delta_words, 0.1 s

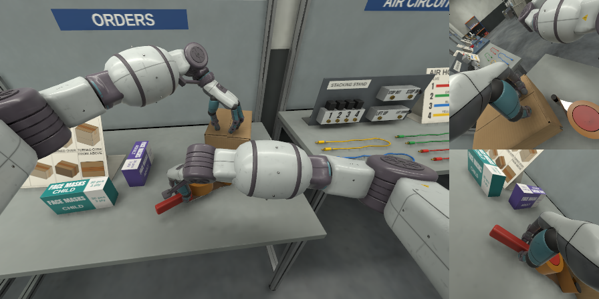R -148 514 393, 0 100 0, -63 0 77, 16, tips 22 42 152, 31 78 154, 6 80 155. L 0 343 580, -1 100 0, -97 -1 24, 34, tips 21 -31 153, 30 -84 154, 6 -86 155. Base. Head 0 38. Camera 572, 0 61 79, 100 0 0

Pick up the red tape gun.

R right 1 up 14 near 5 tipaway 0 close 15t502525490i499483494m501488495 L left 1 down 11 away 1 tipaway 0 open 1t501500500i500499500m500500500 B500500500 E501500
